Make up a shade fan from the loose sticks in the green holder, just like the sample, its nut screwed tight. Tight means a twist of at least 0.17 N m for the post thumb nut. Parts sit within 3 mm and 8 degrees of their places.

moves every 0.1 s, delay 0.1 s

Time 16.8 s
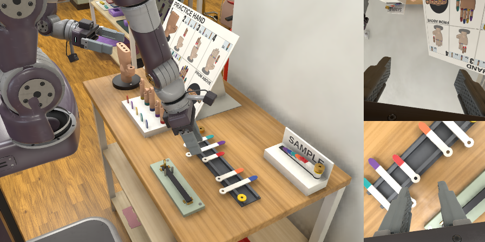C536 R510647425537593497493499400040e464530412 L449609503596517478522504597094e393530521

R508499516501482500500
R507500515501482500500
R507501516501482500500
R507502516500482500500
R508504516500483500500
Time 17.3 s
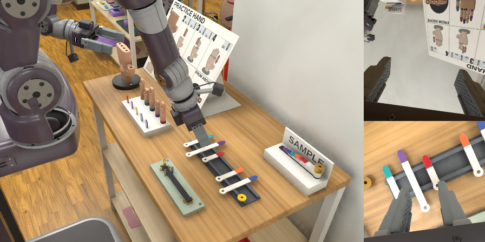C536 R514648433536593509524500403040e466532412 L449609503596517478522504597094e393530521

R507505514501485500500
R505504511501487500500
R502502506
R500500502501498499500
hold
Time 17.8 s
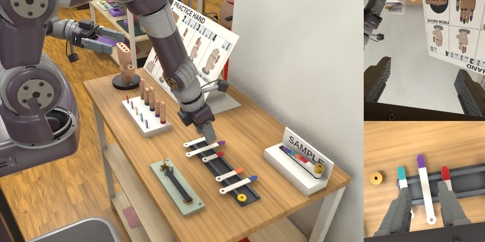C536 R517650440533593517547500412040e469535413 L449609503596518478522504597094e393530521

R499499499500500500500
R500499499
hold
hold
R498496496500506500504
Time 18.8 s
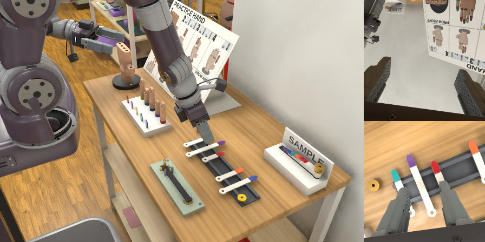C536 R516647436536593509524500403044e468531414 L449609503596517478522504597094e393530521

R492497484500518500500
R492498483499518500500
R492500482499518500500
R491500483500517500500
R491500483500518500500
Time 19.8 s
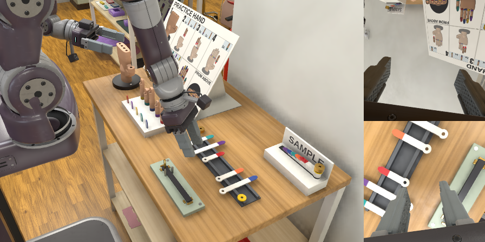C536 R507646419534593484457500410044e465528414 L449609503596517478522504597094e393530521

R490500483499517500500
R490500483499517500500
R491500483500518500500
R491502484500518500500
R490507483499518500500
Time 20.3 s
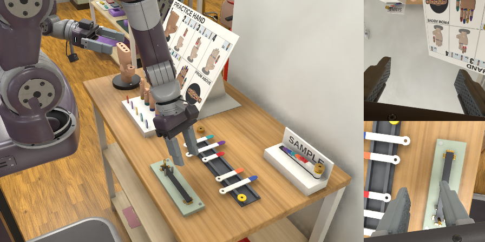C536 R502646411528593475432500427044e465528413 L449609503596517478522504597094e393530521

R489511483499518500500
R491512485500515500500
R493511488500512500500
R495507493500507500500
hold
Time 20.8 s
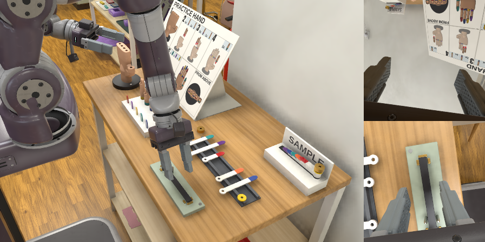C536 R497652403518593467412500452044e468532412 L449609503596517478522504597094e393530521

hold
hold
R503505493500500500483
R506511487
R505515487
R503516491
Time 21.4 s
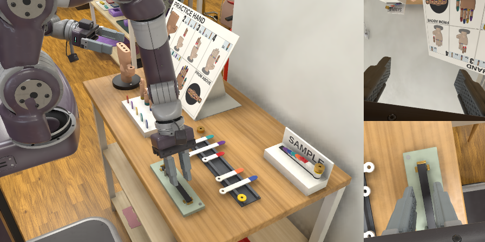C536 R499656399518593467412500452027e470535410 L449609503596517478522504597094e393530521

R502514495
R500509499
R499504500
hold
hold
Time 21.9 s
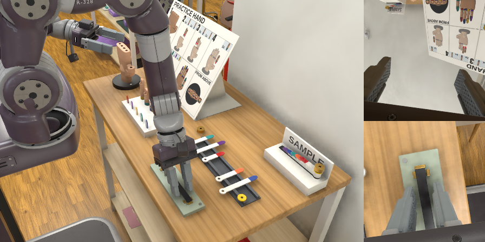C536 R500661398518593467412500452027e473541409 L449609503596518478522504597094e393530521

R500499499500500500479
hold
hold
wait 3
R500500500501500500500
hold
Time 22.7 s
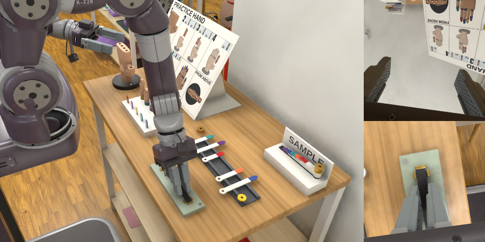C536 R500661398518593467412500452013e473541409 L449609503596517478522504597094e393530521

R499501499501500501500
R499501499501500501514
R499501499501500500511
hold
R501501500
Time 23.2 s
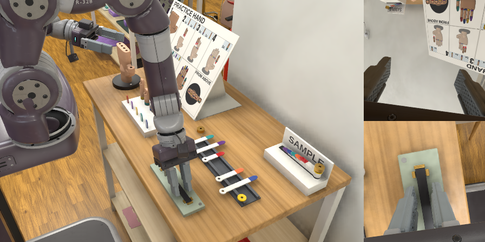C536 R499661398517593469412500452024e473541409 L449609503596517478522504597094e393530521

R501499499
R500492499
R500483500500500500516
R501479502500495500500
R502480504500490500500
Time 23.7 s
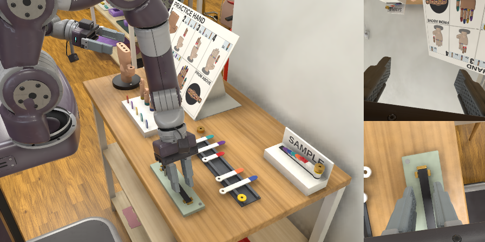C536 R500657398518593469413500451040e472537408 L449609503596517478522504597094e393530521

R503481507500486500500
R504482509500483500500
R505486511500482500500
R506490513500482500500
R507494514500482500500
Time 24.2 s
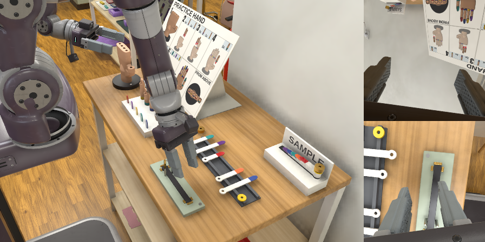C536 R502648403526593475431500428040e466529407 L449609503596517478522504597094e393530521

R508497516500482500500
R508499517500482500500
R507500518500482500500
R507499518501482499500
R507499518501482499500
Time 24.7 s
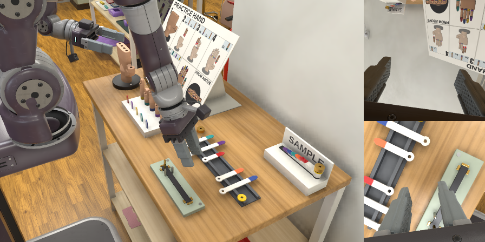C536 R507647412533593485460500409040e465528409 L449609503596517478522504597094e393530521

R507499518501482500500
R507500518500482500500
R508499518500482500500
R507499518501482500500
R507499519501482499500
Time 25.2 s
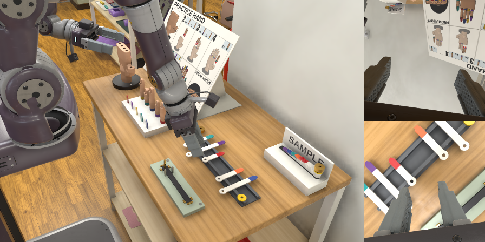C536 R511647423536593497493500400040e465529410 L449609503596517478522504597094e393530521

R507499518501482499500
R506500518500482500500
R506501518500482500500
R507502519501482500500
R506504518501483500500
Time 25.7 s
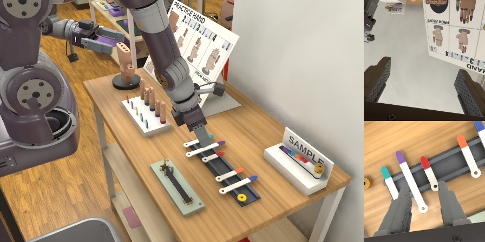C536 R515647433536593510527499404040e467531412 L449609503596517478522504597094e393530521

R505505516501484499500
R504505512501487499500
R502502506501493500500
R501500502
R500499500
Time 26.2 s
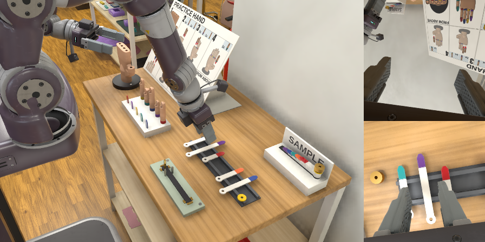C536 R517650440533593518548500412040e468536412 L449609503596518478522504597094e393530521

hold
hold
hold
R499509499500500500487
R499518499
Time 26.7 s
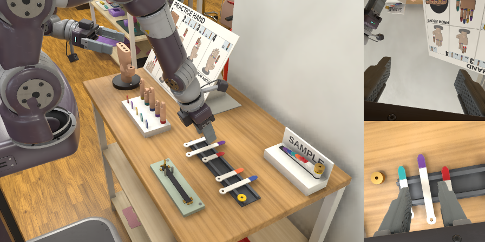C536 R517650440533593518548500412040e468536412 L449609503596517478522504597094e393530521

R499521500
R499519500
R499515499
R499509499
R500503499
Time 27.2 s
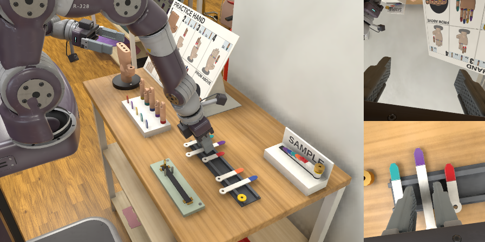C536 R517661440533593518548500412027e469546413 L449609503596518478522504597094e393530521

R500500499
hold
R499499499500500500479
hold
hold
hold
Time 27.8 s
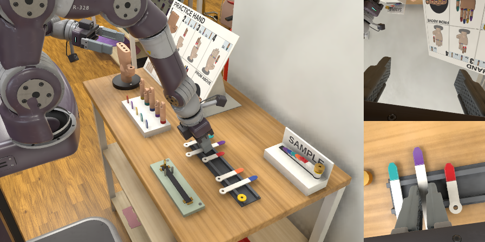C536 R517661440533593518548500412013e468547412 L449609503596517478522504597094e393530521

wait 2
R499491499500503499500
R499483497500507499500
R498480494500513500500
R497481493500517501500
R496485491500518501500
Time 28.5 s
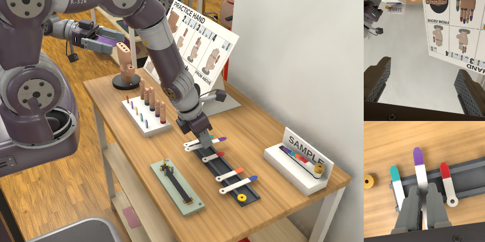C536 R517655439535592515538500407013e468541413 L449609503596517478522504597094e393530521

R496489490499519500500
R495493489499519500500
R494495488500519500500
R494497488500519500500
R494499488500518500500
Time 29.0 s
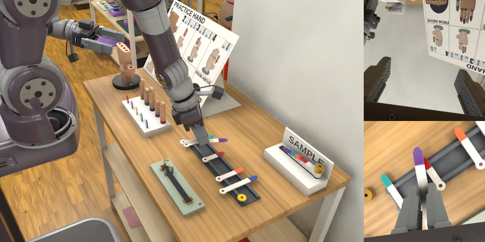C536 R514650434538593502504501400013e468534416 L449609503596517478522504597094e393530521

R493500487499518500500
R493500487499519500500
R493500488500519500500
R493500488500518500500
R492499487500518500500
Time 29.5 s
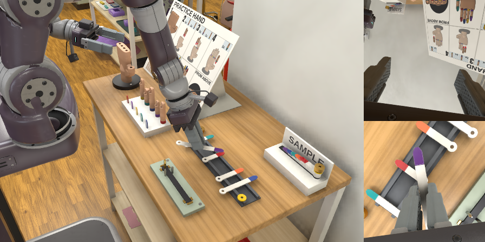C536 R511650427536593489468500405013e468533418 L449609503596517478522504597094e393530521

R492499487500518500500
R492500488500519500500
R493500488499519500500
R493500488499518500500
R492501488500518500500
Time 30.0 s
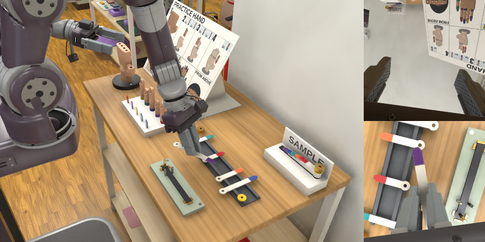C536 R507650421530593477438501422013e468532419 L449609503596517478522504597094e393530521

R492502488500519500500
R492503488500518500500
R493503489500516500500
R494503491500513501500
R496502495500507501500
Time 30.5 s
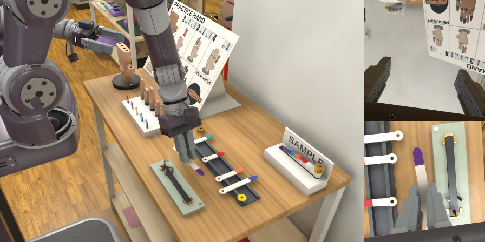C536 R503651416521593469417501445013e470533419 L449609503596517478522504597094e393530521

R498500498
hold
hold
R495500494
R490500489
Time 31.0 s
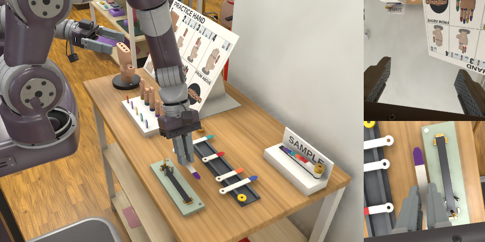C536 R502652414518593467412500452013e471534419 L449609503596517478522504597094e393530521

R486500487
R485500486
R488500488
R492500492
R495501495
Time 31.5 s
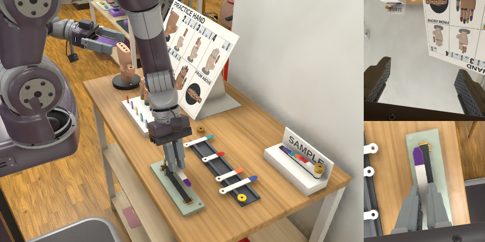C536 R496652408518593467412500452013e468533415 L449609503596517478522504597094e393530521

R498502498
R500502499
R500502499
R499502499
R499502499
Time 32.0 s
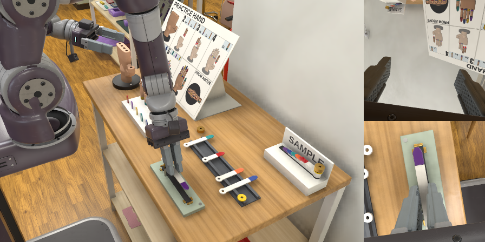C536 R495653407517593467412500452013e468533415 L449609503596517478522504597094e393530521

R500501500
hold
hold
hold
R499507499
R500515499
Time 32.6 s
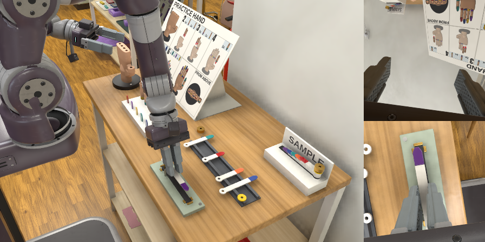C536 R495654407518593467412500452013e468534415 L449609503596517478522504597094e393530521

R500514499
R500509499500500500514
R499505500501500500511
hold
R500499500500500499500
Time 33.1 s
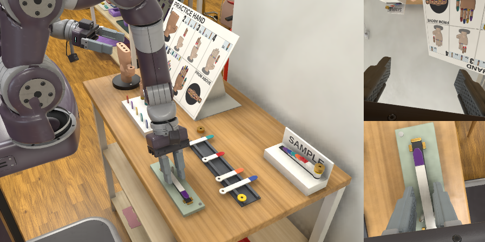C536 R495660407517593467412499452024e470540416 L449609503596518478522504597094e393530521

R500497499
R500490499
R500481499500499500516
R504478499500492500500
R508480499500485500500
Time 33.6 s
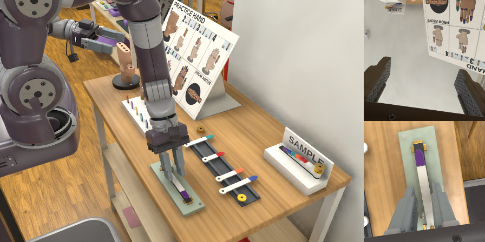C536 R495656407518593467412500452031e468536415 L449609503596517478522504597094e393530521

R510483499500482500500
R512485499500481500500
R515489499500481500500
R517493498500481500500
R518496498500481500500
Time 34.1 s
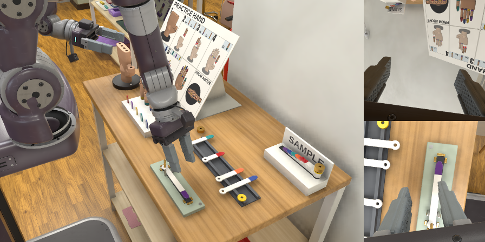C536 R501647407528593475433500426040e465529410 L449609503596517478522504597094e393530521

R519498499500480499500
R520499499500481499500
R520499499500481500500
R519499499500481500500
R519499499500481499500
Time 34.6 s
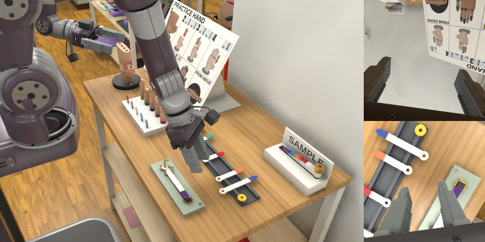C536 R512647406535593487464500407040e467529404 L449609503596517478522504597094e393530521

R519499499500481499500
R519499499501481499500
R519499499501481499500
R519499499500481499500
R518499499500481500500
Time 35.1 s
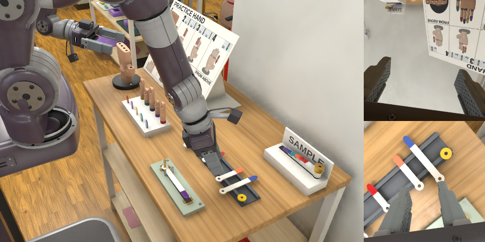C536 R523647406538592500500500400040e469532398 L449609503596517478522504597094e393530521

R518500499500481500500
R519502499500481499500
R518504499501481499500
R516505499501483500500
R513505499500487500500
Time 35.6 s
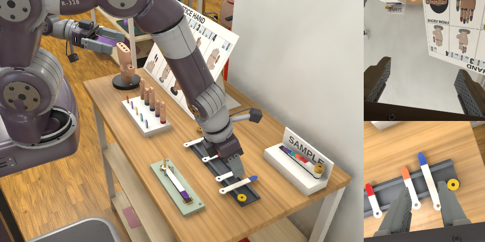C536 R533648405536592514536500407040e475537394 L449609503596518478522504597094e393530521

R507503499500493499500
hold
R500498500
hold
R499501500500500500487
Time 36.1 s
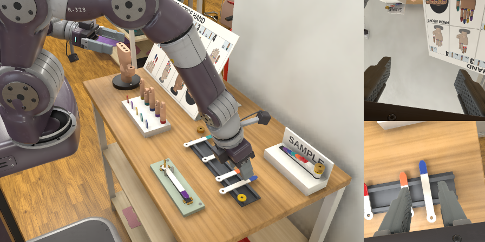C536 R537650405534592518548500412040e477540392 L449609503596517478522504597094e393530521

R499509499
R500517499
R500520499
R500519499
R499514499
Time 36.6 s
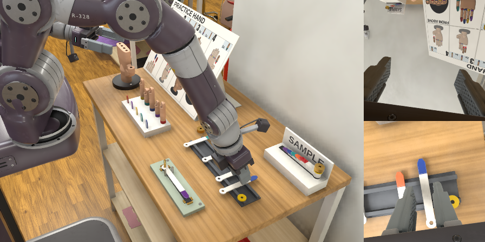C536 R537656405533592518548500412027e479545392 L449609503596518478522504597094e393530521

R499508500
R499504500
hold
hold
R499499499500500500479
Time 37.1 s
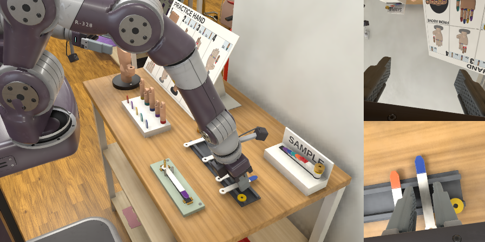C536 R537661405534592518548500412027e479550392 L449609503596518478522504597094e393530521

hold
hold
hold
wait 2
R498490500500503500500
R497482500500507500500
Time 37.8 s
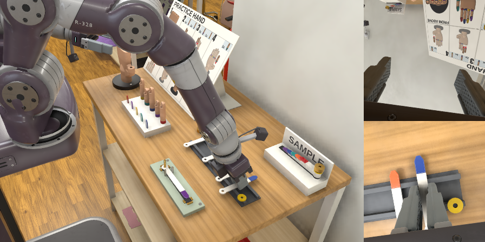C536 R537661405534592518547500412013e479550392 L449609503596518478522504597094e393530521

R495478501500513500500
R493479501500517500500
R491482501500518500500
R489486501500518500500
R487491502500518500500
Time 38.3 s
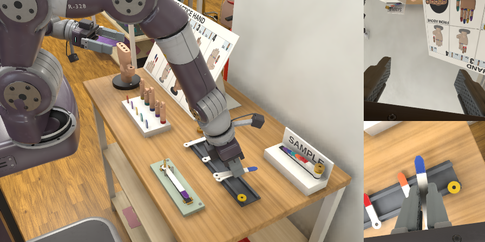C536 R534650405538592508522500402013e476539395 L449609503596517478522504597094e393530521

R486495503500519500500
R486497503500519500500
R485499503500518501500
R484500503500518501500
R483500503500519500500
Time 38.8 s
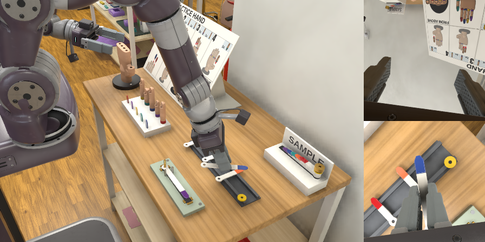C536 R527648407538592496490500401013e474533401 L449609503596517478522504597094e393530521

R483500503500519500500
R484500504500518500500
R484500504499518500500
R483500503499518501500
R483500503500518501500
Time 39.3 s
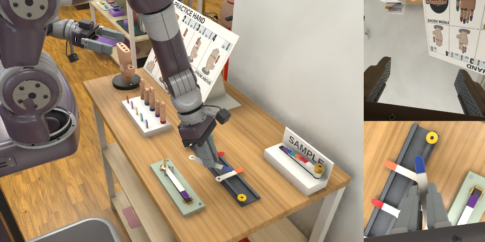C536 R517649410534592482453500412013e472532408 L449609503596517478522504597094e393530521

R483500504500518500500
R483500504500519500500
R484501504500519500500
R483503503500518500500
R483505504500517500500
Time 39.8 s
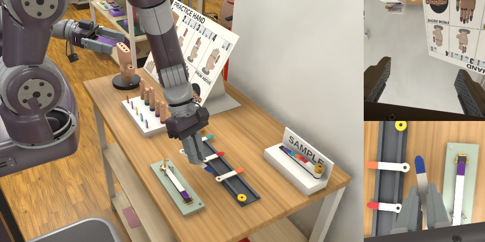C536 R509649412527592472427500432013e471531415 L449609503596517478522504597094e393530521

R485505504501515501500
R488505502501513501500
R492503501500508500500
hold
hold
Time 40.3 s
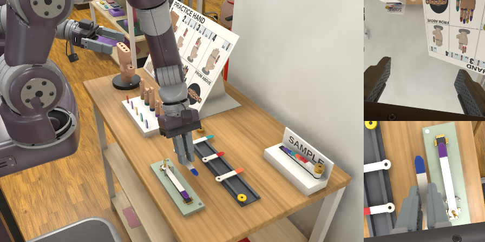C536 R502652414519592466412500453013e471533420 L449609503596518478522504597094e393530521

hold
R495500494
R489500490
R485500487
R484500487
R487500489
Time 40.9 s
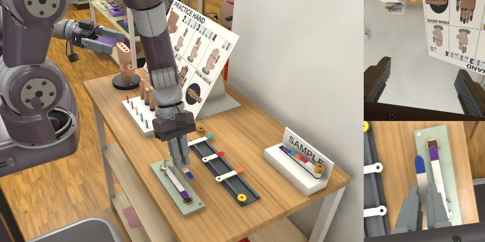C536 R498652411519592466412500452013e469533418 L449609503596517478522504597094e393530521

R491501492
R496502496
R499502498
R499502499
R499502499
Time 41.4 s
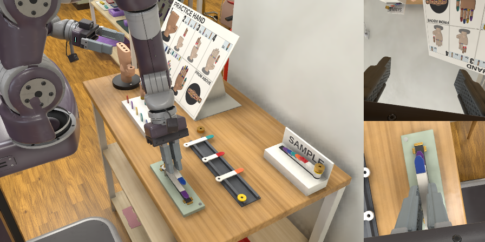C536 R494653408518592466412500453013e467533416 L449609503596517478522504597094e393530521

R500502499
R500502499
hold
R499500500
hold
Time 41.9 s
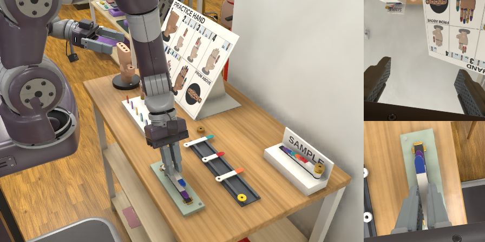C536 R494654407518592466412500453013e468534416 L449609503596517478522504597094e393530521

hold
R500507499
R500513499
R500512499
R500508500500500499515
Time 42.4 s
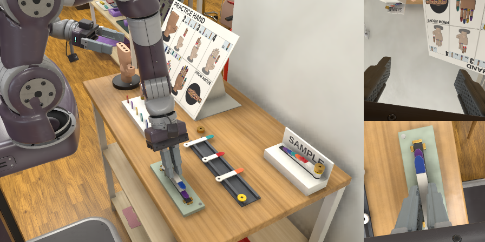C536 R494657407518592466412500453013e469537417 L449609503596517478522504597094e393530521

R500504500500500499511
hold
hold
R499498499500500500516
R499490499500499500500e490494493 Le500500501
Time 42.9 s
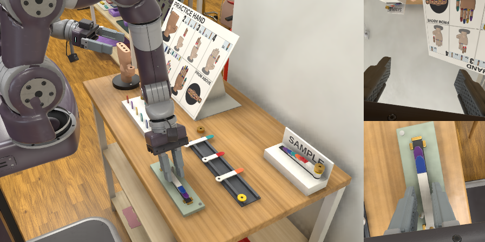C536 R495659408519592466412501453024e469539418 L449609503596517478522504597094e393530521

R500482500500497500500
R502479504500491500500
R505481507500485500500
R506483510500482501500
R506486512500481501500
